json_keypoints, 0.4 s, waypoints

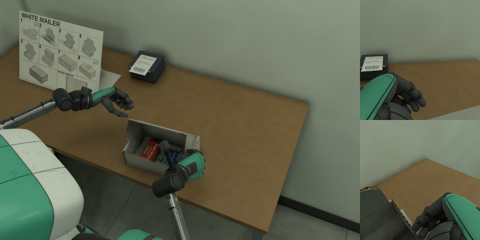R 504 -89 123, 57 53 -63, 64 -76 -6, 5, tips 17 35 124, 21 57 127, 4 53 124, -12 56 121, -28 51 109. L 574 160 165, 9 -68 -73, -100 -4 -9, 25, tips 16 -27 124, 21 -67 125, 4 -66 125, -12 -67 121, -27 -69 109. Base. Camera -105 -395 1094, 58 30 -76, 40 -92 -6
{"right": {"points": [435.5, -152.6, 199.0, 495.8, -79.8, 124.0, 511.9, -98.9, 122.6], "thumb": [16.9, 35.2, 123.9], "index": [20.9, 57.3, 126.6], "middle": [4.3, 53.1, 124.3], "ring": [-12.2, 56.2, 121.1], "little": [-27.7, 50.7, 109.3]}, "left": {"points": [562.7, 241.9, 252.6, 551.6, 159.3, 163.4, 595.9, 161.1, 167.3], "thumb": [15.5, -26.9, 124.4], "index": [20.6, -66.5, 125.3], "middle": [4.3, -66.3, 125.1], "ring": [-12.5, -66.6, 121.4], "little": [-27.3, -68.7, 109.1]}, "base": [0.0, 0.0, 0.000]}

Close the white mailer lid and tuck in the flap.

{"right": {"points": [436.1, -152.7, 198.3, 497.7, -81.6, 123.2, 510.7, -96.8, 122.1], "thumb": [16.4, 40.0, 122.7], "index": [20.5, 51.4, 124.7], "middle": [4.2, 53.2, 124.2], "ring": [-12.2, 56.3, 121.1]}, "left": {"points": [601.7, 172.6, 273.7, 578.4, 111.3, 170.8, 617.7, 93.7, 182.0], "thumb": [15.4, -26.9, 124.4], "index": [20.8, -67.1, 125.2], "middle": [4.4, -65.4, 125.1], "ring": [-12.5, -66.2, 122.0], "little": [-27.3, -68.8, 109.1]}, "base": [-0.1, 0.2, 0.000]}
